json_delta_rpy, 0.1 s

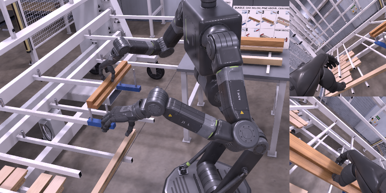R 458 -287 231, -1 2 -100, 87 -50 -2, 28, tips 15 25 124, 23 67 126, 6 68 125, -10 43 56, -22 42 51. L 433 313 349, 31 -14 -94, -84 42 -34, 60, tips 15 -9 124, 21 -84 125, 4 -84 125, -12 -85 122, -27 -87 109. Base. Camera 393 1243 1076, -7 -84 -54, -98 14 -10

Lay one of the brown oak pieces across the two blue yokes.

{"right": {"position": {"x": -0.2, "y": -0.6, "z": -21.7}, "grip": 0.14}, "left": {"position": {"x": 0.1, "y": 0.3, "z": -0.1}}}
